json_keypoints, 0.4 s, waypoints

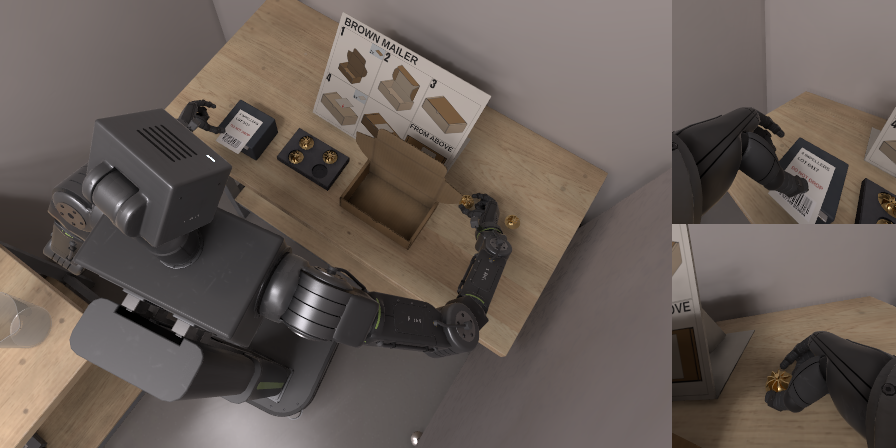R 547 -410 20, 34 70 -62, 90 -44 0, 22, tips 13 14 104, 13 62 105, 5 36 62, -8 34 55, -18 33 50. L 421 260 162, 52 -46 -72, -67 -74 0, 43, tips 12 -2 105, 13 -77 106, 6 -37 62, -8 -34 55, -18 -33 50. Base. Camera -21 -294 1200, 29 15 -95, 43 -90 -1
{"right": {"points": [505.9, -494.3, 95.2, 528.0, -400.9, 20.3, 565.7, -419.2, 20.2], "thumb": [13.0, 14.4, 104.0], "index": [13.0, 61.6, 105.2], "middle": [5.0, 36.2, 61.9], "ring": [-8.4, 34.0, 55.1], "little": [-18.0, 32.9, 50.0]}, "left": {"points": [359.1, 315.2, 248.0, 400.2, 236.4, 161.5, 442.3, 283.2, 161.7], "thumb": [12.5, -1.5, 104.6], "index": [12.9, -77.3, 105.5], "middle": [5.5, -37.0, 62.1], "ring": [-7.9, -34.1, 55.3], "little": [-17.8, -32.9, 49.9]}, "base": [0.0, 0.0, 0.000]}

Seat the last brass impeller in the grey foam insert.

{"right": {"points": [507.5, -493.8, 93.0, 532.8, -402.2, 17.7, 564.3, -417.6, 17.7], "thumb": [12.1, 18.1, 104.1], "index": [13.0, 57.2, 105.5], "middle": [4.8, 36.1, 62.2], "ring": [-8.4, 34.0, 55.2], "little": [-17.8, 32.9, 50.0]}, "left": {"points": [358.9, 315.3, 247.8, 400.2, 236.3, 161.5, 442.2, 283.1, 161.7], "thumb": [12.5, -1.8, 104.6], "index": [13.0, -76.7, 105.5], "middle": [5.5, -37.0, 62.2], "ring": [-8.0, -33.4, 54.6], "little": [-17.4, -33.3, 49.0]}}
